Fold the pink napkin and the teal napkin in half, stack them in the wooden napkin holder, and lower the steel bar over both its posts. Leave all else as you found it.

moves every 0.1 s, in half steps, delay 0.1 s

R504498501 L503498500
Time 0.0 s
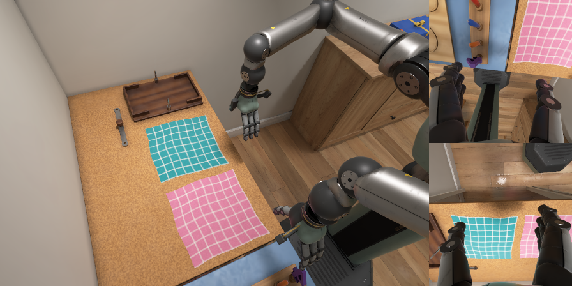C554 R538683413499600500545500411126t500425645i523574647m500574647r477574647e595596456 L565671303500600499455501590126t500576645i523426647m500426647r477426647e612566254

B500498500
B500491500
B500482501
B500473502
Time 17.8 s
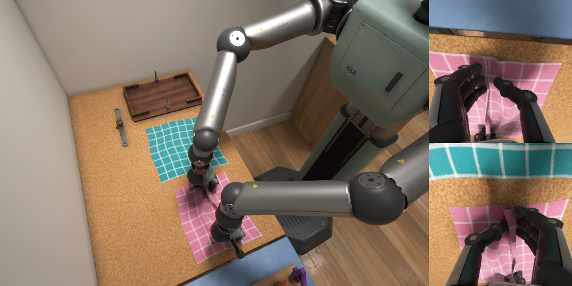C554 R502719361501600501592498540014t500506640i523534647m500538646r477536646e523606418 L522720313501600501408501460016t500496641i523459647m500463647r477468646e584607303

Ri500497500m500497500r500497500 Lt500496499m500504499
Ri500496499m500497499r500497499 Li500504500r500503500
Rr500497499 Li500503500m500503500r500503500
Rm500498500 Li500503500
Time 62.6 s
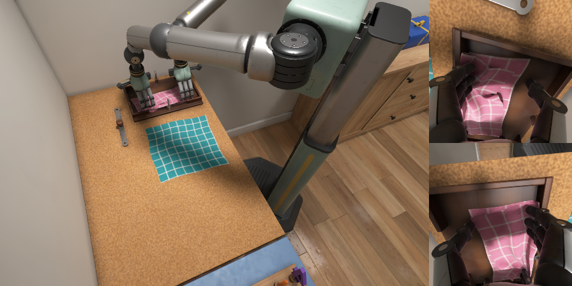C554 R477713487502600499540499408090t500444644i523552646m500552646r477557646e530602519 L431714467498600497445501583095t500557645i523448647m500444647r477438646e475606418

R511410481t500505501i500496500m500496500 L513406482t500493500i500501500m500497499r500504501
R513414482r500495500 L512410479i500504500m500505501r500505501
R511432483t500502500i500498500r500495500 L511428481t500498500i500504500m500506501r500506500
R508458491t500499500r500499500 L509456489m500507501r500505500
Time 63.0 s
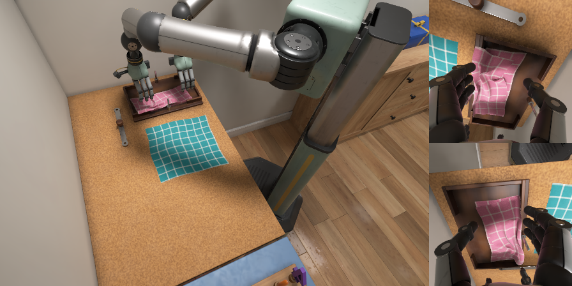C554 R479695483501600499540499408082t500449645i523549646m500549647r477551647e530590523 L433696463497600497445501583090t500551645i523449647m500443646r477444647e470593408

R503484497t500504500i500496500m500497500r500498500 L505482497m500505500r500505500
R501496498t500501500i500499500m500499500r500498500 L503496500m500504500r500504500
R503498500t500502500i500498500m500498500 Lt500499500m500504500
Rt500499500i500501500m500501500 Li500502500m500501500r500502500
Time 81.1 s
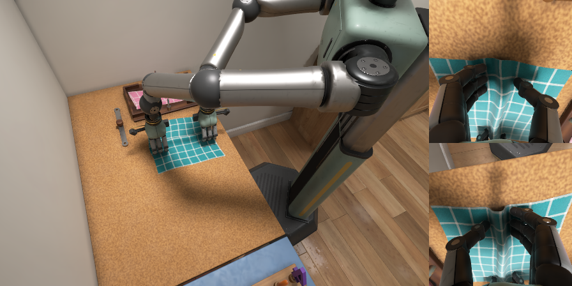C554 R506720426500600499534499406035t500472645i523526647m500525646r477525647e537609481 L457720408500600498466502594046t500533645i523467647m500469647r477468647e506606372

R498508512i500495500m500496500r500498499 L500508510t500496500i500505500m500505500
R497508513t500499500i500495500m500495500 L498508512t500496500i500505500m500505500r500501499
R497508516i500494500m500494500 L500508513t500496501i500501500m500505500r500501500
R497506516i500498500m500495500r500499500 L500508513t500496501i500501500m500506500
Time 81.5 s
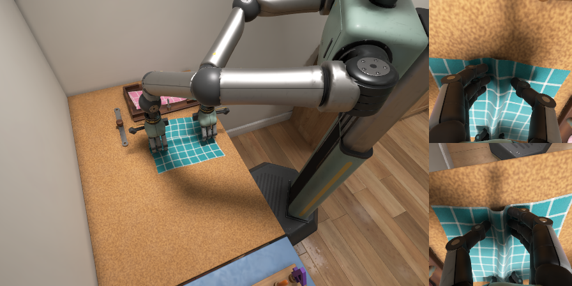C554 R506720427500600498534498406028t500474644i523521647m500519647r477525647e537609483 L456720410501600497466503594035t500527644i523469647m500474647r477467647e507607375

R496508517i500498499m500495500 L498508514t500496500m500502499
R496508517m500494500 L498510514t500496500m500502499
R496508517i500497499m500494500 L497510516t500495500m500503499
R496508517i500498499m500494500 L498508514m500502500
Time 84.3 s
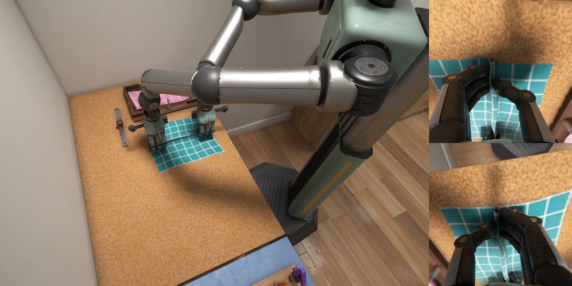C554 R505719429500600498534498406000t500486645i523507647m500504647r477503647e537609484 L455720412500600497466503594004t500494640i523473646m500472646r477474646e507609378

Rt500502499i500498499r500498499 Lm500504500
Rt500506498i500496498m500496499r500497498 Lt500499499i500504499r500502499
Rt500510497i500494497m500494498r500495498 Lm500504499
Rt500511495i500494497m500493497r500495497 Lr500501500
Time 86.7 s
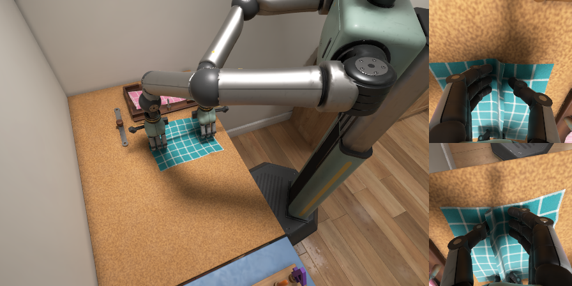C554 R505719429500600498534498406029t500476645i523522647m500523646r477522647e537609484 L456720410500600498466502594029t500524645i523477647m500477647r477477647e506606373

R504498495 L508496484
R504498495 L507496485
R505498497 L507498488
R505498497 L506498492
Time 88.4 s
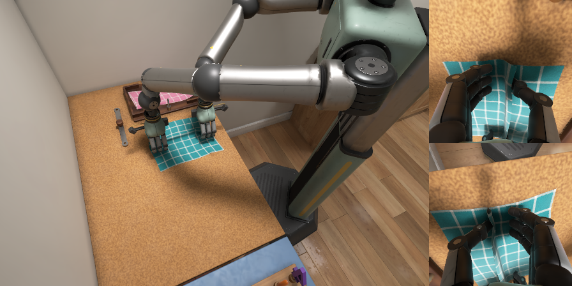C554 R505719428504599488534487407028t500477644i523523647m500523646r477523647e538610490 L457720407504599488466512593026t500520644i523477647m500477647r477477647e508608380

R494500523t500497501 L496504523t500507502
R494500526t500496502 L497504529t500508503
R495500525t500495502 L498504527t500511503
R496502520 L499502523t500512503
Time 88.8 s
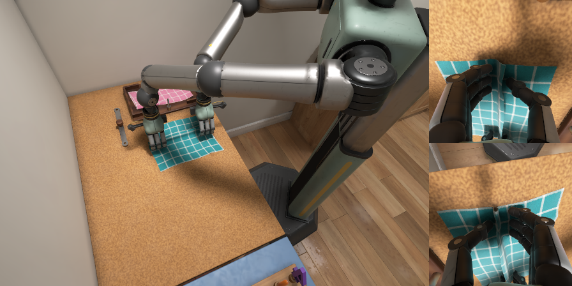C554 R504719432504599488534487407027t500478644i523523647m500523646r477523647e538610492 L455720411504599488466513593024t500518643i523477647m500477647r477477647e510612388

R497502513t500494502 L502502517t500513503
R498500509t500493502i500501500m500501500r500501500 L506504508t500514503r500499500
R501492506509500502500t500491502i500502500r500502500 L511504496506500499500t500516503i500498500m500498500r500498500
R503482500515500504500t500491501 L510488498513500503500t500517503e470478423
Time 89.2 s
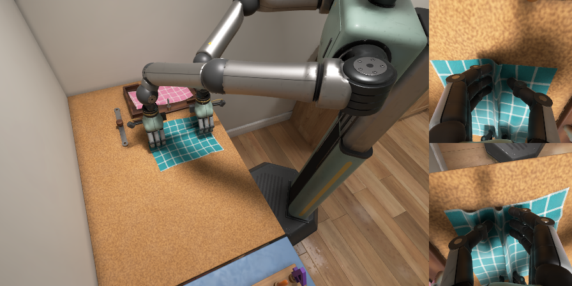C554 R503719435504599489534488407029t500476645i523523647m500523646r477523647e538609494 L454720413504599488466513593026t500521643i523477647m500477647r477477647e513614393

R506484487513500506500t500496500m500501500 L509484495516502506500t500516503r500499500e470482408
R508490481510500503500t500501499 L507484485513502506500t500507501e480486421
R508494484507500504500t500503499 L510490485507500504500t500495499
R506496492t500503499 L506492492t500492499
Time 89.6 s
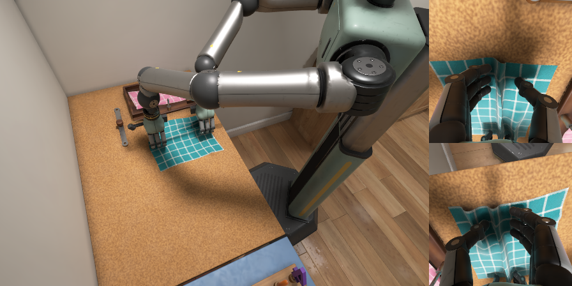C554 R504716432501600498534497406036t500471646i523524647m500524646r477525647e537607489 L455718412501600497466503594042t500535646i523475647m500475647r477476647e507610375

R504500498502500501500 L504496498502500501500t500492499
hold
Rt500501500
hold
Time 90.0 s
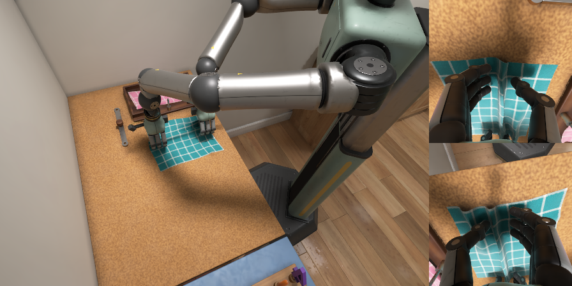C554 R504717432500600499534499406034t500473645i523524647m500524646r477525647e537607486 L456717411500600498466501594035t500528645i523475647m500475647r477476647e506609371

hold
hold
R503502500t500498500i500503500m500503500r500502500 L507502495m500499500r500499500
R504508498 L507508488
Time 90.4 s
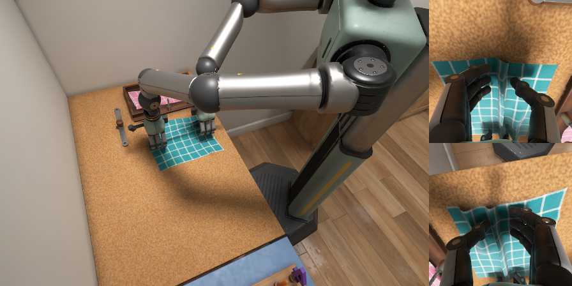C554 R504717431500600499534499406033t500474645i523525647m500525646r477525647e537607486 L456717411500600499466501594034t500527645i523475647m500475647r477476647e506609371

R505512497i500502500m500502500 L509512486
R503512497 L507512488
R504510498 L507510495
R503510500 L504510498
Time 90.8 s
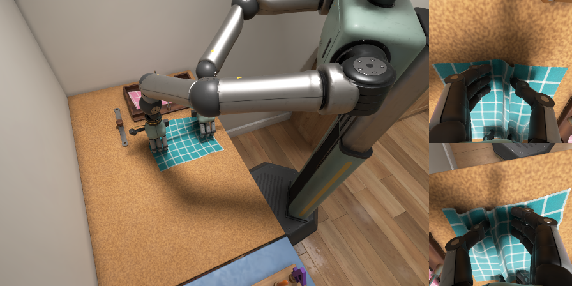C554 R504719431500600499534499406037t500472645i523527647m500527647r477526647e537609485 L457720408500600499466501594035t500527645i523475647m500474647r477475647e507610368

Lt500501500i500499500
R503508503r500501500 L503510500
Ri500501500
Li500499500
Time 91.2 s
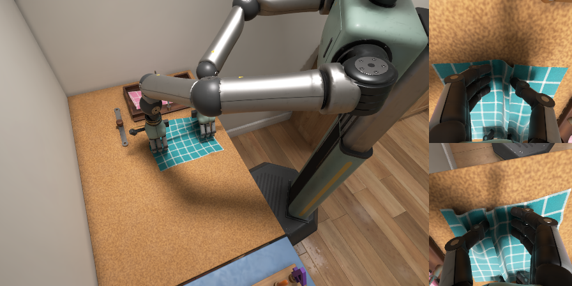C554 R504720431500600499534499406038t500471645i523526646m500527646r477526647e537609485 L457720408500600499466501594035t500527645i523475646m500474647r477475646e507610369

Lt500501500
Rr500501500
Rt500501500i500499500m500499500r500499500 Lt500499500i500501500m500502500r500501500
Rt500504500i500496500m500495500r500495500 L504510501t500496500i500504500m500505500r500504500
R502508504 L503510503
R499508507 L502510504503500500500t500495500i500504500
R500508510t500499500i500496500m500499500r500495500 L502510507i500504500m500501500r500505500
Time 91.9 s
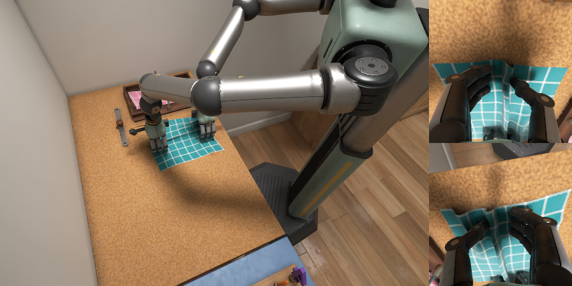C554 R504720431500600499534499406037t500472645i523524646m500527647r477524647e537609485 L457720408500600499466501594034t500526645i523478646m500474647r477475647e507610370

R498508512503500500500t500499500i500496500m500499500r500495500 L500512510t500495500i500504500r500501500
R498508514i500496501m500499500r500495500 L500512513t500495500i500504500
R497508516i500496500m500499500r500495500 L498512514t500495500i500501500m500501500r500501500
R496508517i500495500m500499500r500499500 L498512514t500495500i500501500m500501500r500501500
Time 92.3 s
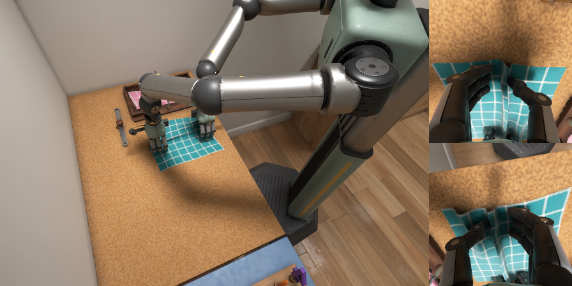C554 R504720431500600499534499406039t500472645i523522647m500528647r477522647e537609485 L456720409500600498465502594030t500521645i523477647m500473647r477474647e507611371

R496508520t500501500i500498500 L500512516t500495500i500501500
R496508520t500506499i500497499m500497499r500494498 L499512517t500495500i500501500m500502500
R497508519t500510498i500497499m500495499r500490498 L499512517t500495500m500502499r500502499
R497508519t500511497i500495498m500494498r500488497 L500512516t500495500i500502499r500502499
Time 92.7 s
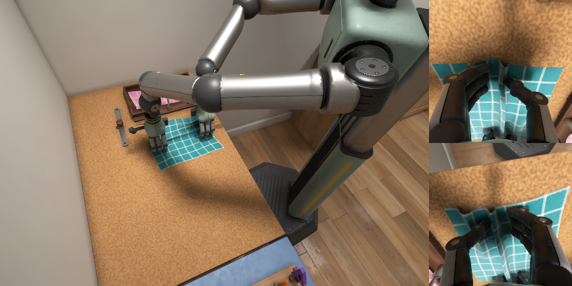C554 R504720433500600498535499406035t500474644i523520647m500526646r477526647e537609487 L456720410500600498465502594027t500516645i523471647m500471647r477470647e507611374

R497508516m500495499r500488498 L500512513t500495500i500502499m500502499r500502499
Rt500506498i500496499r500487498 Lt500496500i500501499
Rm500497500 Lt500496500i500501500
Ri500497500r500488498 Lt500496500i500501500r500500501
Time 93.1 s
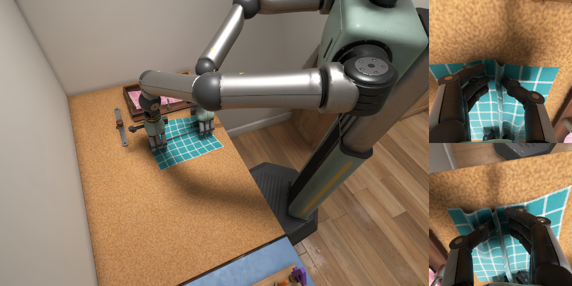C554 R503720434500600498535498406020t500483642i523515645m500521645r477523646e537609487 L455720412500600498465502594020t500510644i523465647m500472646r477471646e507611375

Rt500502500m500498500r500489498 Li500501500m500500501
Rt500502500i500498500m500498500r500489498 Lt500496500i500501500r500500501
Rt500502500i500498500m500498500 Lt500495500i500501500r500501500
Rt500502500i500498500m500498500r500490499
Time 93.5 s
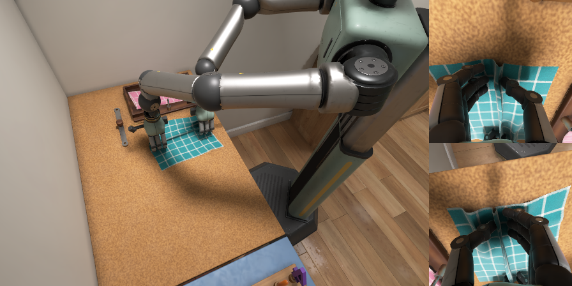C554 R503720434500600498535499406015t500485642i523512645m500519645r477519646e537609487 L455720412500600499465501594019t500508645i523464647m500471647r477469647e507611375

Rt500502500i500498500m500498500r500490499 Lt500495500
Rt500502500i500498500m500498500 Lt500497499i500502500m500503500r500502500
R500506510t500502500i500498500m500498500r500490498 L506510499500500500500t500494497i500504500m500506499r500505499
Rt500502500i500498500m500498500r500490498 Lt500490494i500507499m500509498r500507498
Rt500502500i500498500m500498500r500490498 L504510501t500490495r500506499
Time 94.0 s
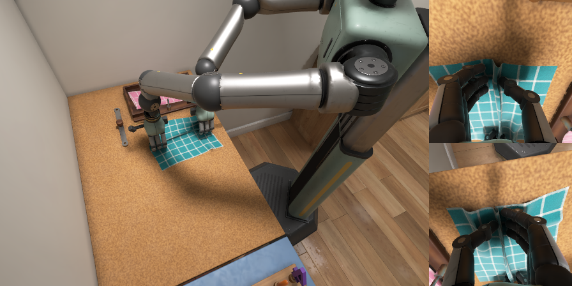C554 R503720434500600499535499406010t500488642i523510645m500516645r477517646e537609487 L455720412500600499466501594014t500503644i523466646m500471646r477472646e507611375

Rt500502500i500498500m500498500
R501504508t500502500i500498500m500498500r500491499
Rt500503500i500498500m500498500r500492499 Li500504500m500505500r500503500
Ri500498500m500498500 Lm500505500
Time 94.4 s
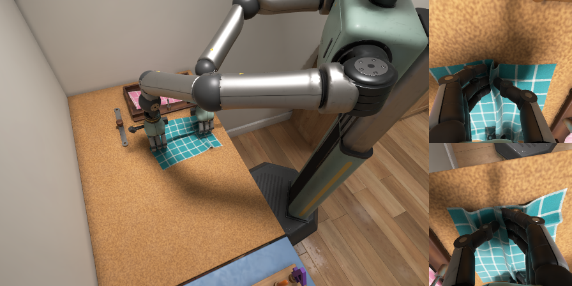C554 R503720434500600499535499406006t500490642i523508645m500514645r477512646e537609487 L455720411500600498465502594004t500496640i523468646m500474646r477475646e507611375

Rt500503499i500498499r500492498 Lt500499500
Ri500497499m500498499 Li500504500
Rm500498500 L502506507t500499500
Rt500502500r500495499 Lm500506500
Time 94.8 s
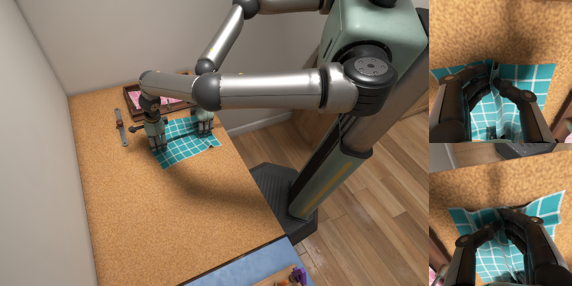C554 R503720434500600499534499406002t500492641i523505644m500512645r477508646e537609487 L455720411500600498465502594002t500495640i523469646m500475646r477476646e507611375

Lt500499500r500502500
R502502507m500498500r500495499 Li500505500m500506499
Ri500499500 Lt500499500m500507499
Rt500502499i500498500 Lt500499500r500501500
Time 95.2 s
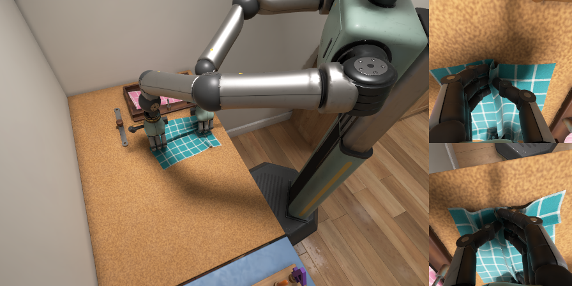C554 R503720434500600500534500406000t500494641i523504644m500512645r477504645e537609487 L455720412500600498465502594002t500494640i523472646m500474646r477479646e507611375

R503502505500500500500m500497499r500498499 Lr500501500
Lt500499500i500503500
R502500504501500498500t500502500r500498500 L503502505r500501500
R502498504 L504498501t500499500
R502496504m500497500 L504496501i500504500m500506500r500501500
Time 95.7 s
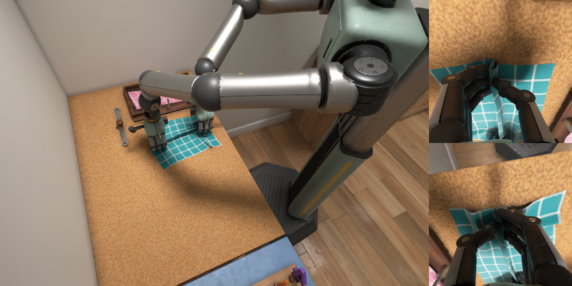C554 R503720434500600499534499406000t500494641i523502644m500511645r477503644e537609487 L455720412500600498465502594001t500493640i523472646m500475646r477479646e507611374

R503494503t500502499i500499500m500496499 L504496501t500498499m500506499r500501500
R502484501t500503499r500498499 L504484501r500502500
R502472501r500498499 L506470499i500502500m500506499
R501462498i500499500m500496499e496472502 L506460499
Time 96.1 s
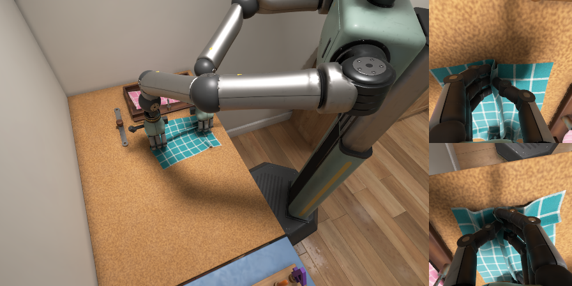C554 R503718435500600500534500406000t500494642i523502644m500511646r477502645e537608487 L456719412500600499466501594000t500494641i523475646m500478646r477481645e507610372

R501460498 L504458501
R500462500i500499500r500498500 L506460499r500501500
R502466501m500495499 L506464502
R502474501 L504474501
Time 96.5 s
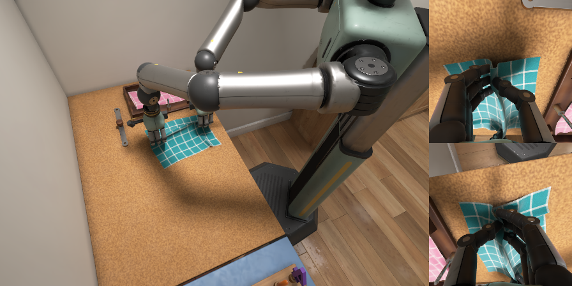C554 R502711435500600500534500406000t500494642i523501644m500511646r477501645e536602489 L456711412500600499466501594000t500494641i523476646m500478647r477482645e506605368

R502486501i500499500 Lm500506499
Rt500504498 L504496501
Rr500499499 Li500501500
Rm500495498 Lm500506498
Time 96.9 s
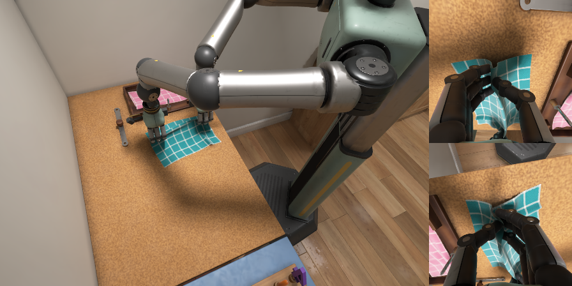C554 R502707435500600500534500406000t500494642i523500644m500511646r477500645e536600489 L456708412500600499466501594000t500494641i523476646m500478647r477482645e505603367

L503498500
Rr500499500
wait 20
R502468501500490500500 L503468500500490500500
R502438501500482500500 L503436500500480500500
R503420503500486500500 L504416501500484500500
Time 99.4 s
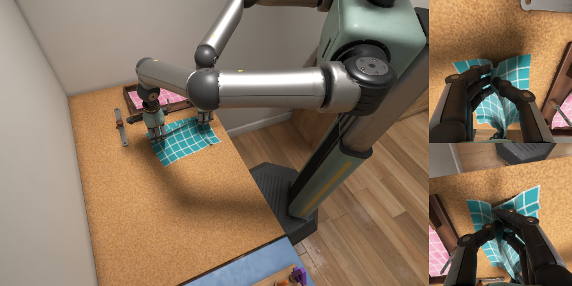C554 R502705435501600500537500407000t500494642i523500644m500511646r477499645e536599490 L456706412500600499463501593000t500494641i523477646m500478647r477482645e505602366

R504416501e501444508 L506414499e497444495
R503412500e503428503 L504412501e497434497
R502412501e506428499 L502412501e502434501
R502414501e507440504 L503414500500500500500e505436504
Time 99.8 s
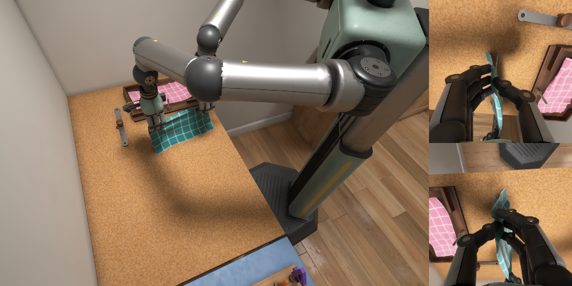C554 R502687435500600500543500410000t500494642i523500644m500511646r477499645e537585492 L456687412500600500457500590000t500494641i523477646m500478647r477482645e505589362

R502414501e510436500 L503414500e508436506
R502422501500500500500e514432496 L504420501e508444509
R504434501e513448497 L506432502e509456510
R504460501 L504460501e505476509
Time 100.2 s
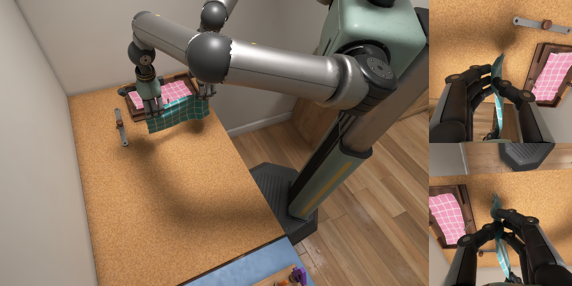C554 R502669435500600500543500410000t500494642i523500644m500511646r477499644e539571493 L456669412500600500457500590000t500494641i523477646m500478647r477482645e506575361

hold
hold
hold
L503498500
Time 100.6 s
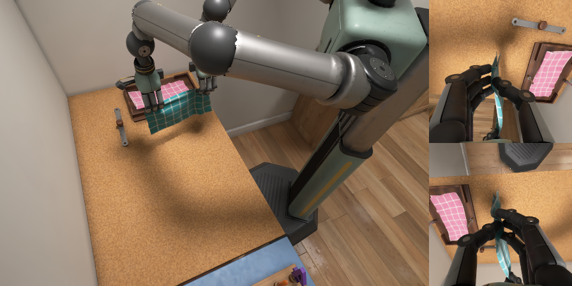C554 R502664435500600500543500410000t500494642i523500644m500511646r477499644e540567493 L456665412500600500456500590000t500494641i523477646m500478647r477482645e507572362

hold
B504500496
B513500486
B525500474
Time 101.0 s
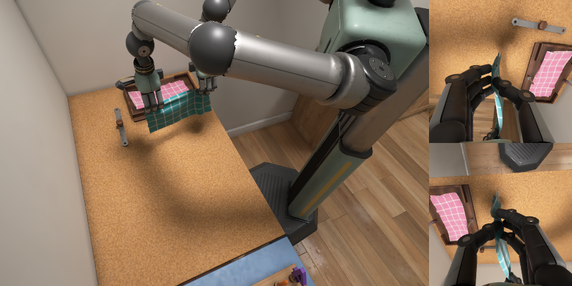C554 R502664435500600500542500409000t500494642i523500644m500511646r477499644e540567493 L456664412500600500457500590000t500494641i523477646m500478647r477482645e506572362

B534500465
B540500460
B541500458
B538500460
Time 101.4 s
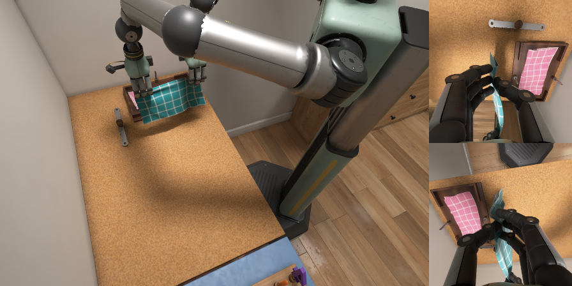C554 R491665451501600500533500406000t500494642i523500644m500511646r477499644e535567504 L443665433500600500466500594000t500494641i523477646m500478647r477482645e489572378

B531500468
B521501478
B509500490
hold
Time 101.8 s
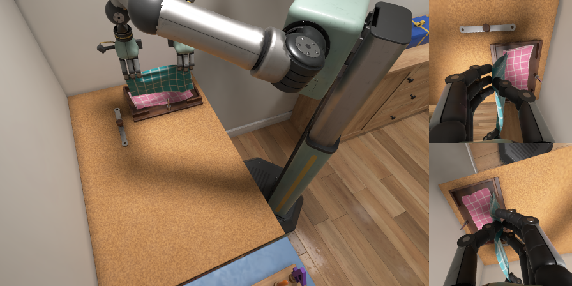C554 R482665468501600500524500403000t500494642i523500644m500511646r477499644e531567517 L432665454500600499475501597000t500494641i523477646m500478647r477482645e472571394

hold
hold
hold
hold
